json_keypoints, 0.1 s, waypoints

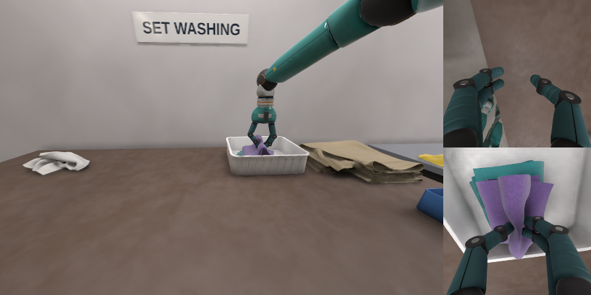R 487 -552 92, 0 1 -100, -73 -68 -1, 9, tips 0 -13 144, 12 13 146, -12 13 145. L 604 258 217, 20 3 -98, 64 -76 11, 44, tips 0 31 145, 12 -30 147, -12 -30 147. Base. Head -42 20. Camera 177 -62 282, 70 -63 -34, -67 -74 0
{"right": {"points": [486.6, -552.3, 212.3, 497.4, -541.7, 92.4, 476.5, -561.3, 92.2], "thumb": [0.0, -12.5, 143.9], "index": [11.5, 13.3, 145.7], "middle": [-11.5, 13.2, 145.4]}, "left": {"points": [580.7, 255.0, 334.7, 624.9, 233.9, 220.6, 584.0, 282.8, 213.7], "thumb": [0.0, 31.2, 145.3], "index": [11.5, -30.1, 146.8], "middle": [-11.5, -29.9, 146.6]}, "base": [0.0, 0.0, 0.000], "head": [-0.733, 0.348]}

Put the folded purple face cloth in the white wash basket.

{"right": {"points": [479.3, -559.1, 213.3, 486.8, -551.4, 93.4, 472.2, -565.1, 93.3], "thumb": [0.0, -5.8, 141.5], "index": [11.5, 6.7, 143.5], "middle": [-11.5, 7.5, 143.4]}, "left": {"points": [580.3, 254.9, 334.4, 624.8, 233.7, 220.4, 583.4, 282.5, 213.3], "thumb": [0.0, 30.8, 145.3], "index": [11.5, -29.5, 146.8], "middle": [-11.5, -29.7, 146.6]}, "base": [-0.1, -0.3, 0.000]}
